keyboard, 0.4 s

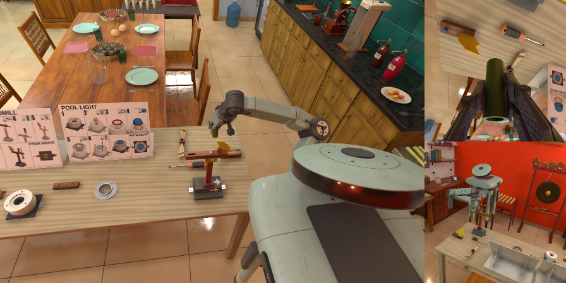R 61 727 768, -21 89 41, -89 0 -46, 27. Base. Camera 1020, 5 73 68, 100 -7 0

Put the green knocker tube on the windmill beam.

> d10 r49 s73 i3 q23 j3 x27
